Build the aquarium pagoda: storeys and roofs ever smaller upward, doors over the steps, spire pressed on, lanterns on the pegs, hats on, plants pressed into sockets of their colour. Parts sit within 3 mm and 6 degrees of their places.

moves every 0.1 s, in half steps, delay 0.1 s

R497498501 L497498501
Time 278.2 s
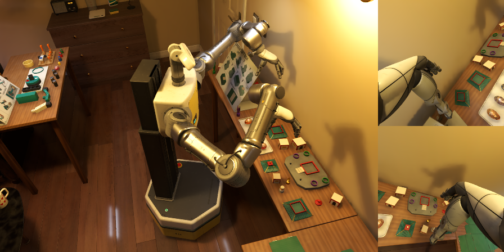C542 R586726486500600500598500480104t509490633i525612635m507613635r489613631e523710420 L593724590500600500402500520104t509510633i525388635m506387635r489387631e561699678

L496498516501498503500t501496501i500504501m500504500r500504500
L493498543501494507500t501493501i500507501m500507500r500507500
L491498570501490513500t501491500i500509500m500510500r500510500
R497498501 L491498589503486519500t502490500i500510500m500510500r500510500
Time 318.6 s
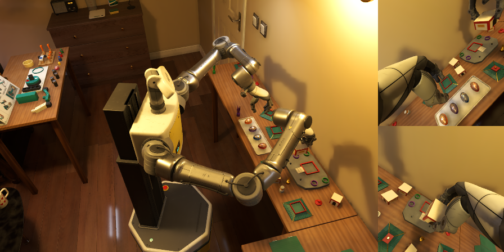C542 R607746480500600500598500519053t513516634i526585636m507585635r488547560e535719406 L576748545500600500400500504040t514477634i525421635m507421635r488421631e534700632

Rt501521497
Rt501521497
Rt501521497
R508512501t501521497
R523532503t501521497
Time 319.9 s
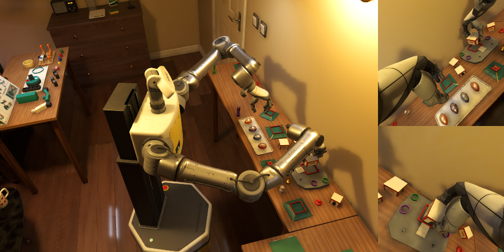C542 R627774484500600500598500521053t513516634i526584635m507585635r488547560e540732418 L576748546500600500400500504040t514477634i525421635m507421635r488421631e534700632

R504530500t501521497e500526511
Rt501521497
R498498499t501521497
R498498499t501521496
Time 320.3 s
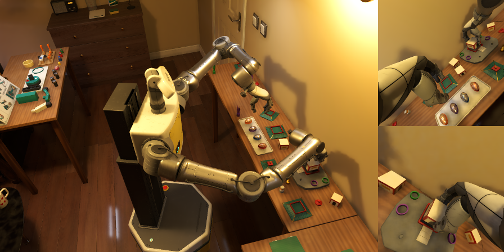C542 R630782484500600500598500520053t513516634i526585635m507585636r488547560e540737421 L576748546500600500400500504040t514477634i525421635m507421635r488421631e534700632

Rt501521496
Rt501521497
Rt501521497
R496502498498500499500t501521497
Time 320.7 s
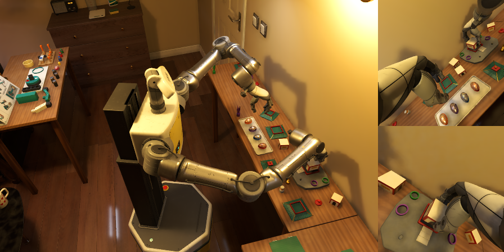C542 R630782485501600500598499520053t513516634i526585635m507585636r488547560e540737421 L576748546500600500400500504040t514477634i525421635m507421635r488421631e534700632

R497510497t501521497
R497514497498500499500t501521497
R499514497t501521496
R498512499t501521496
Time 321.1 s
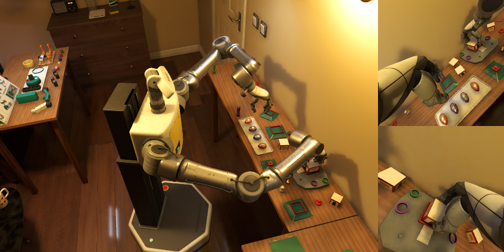C542 R630785484501600499598499520053t513516634i526585635m507585636r488547560e540738421 L576748546500600500400500504040t514477634i525421635m507421635r488421631e534700632

R497512501t501521496
R496510498t501521497
Rt501521497
Rt501521497
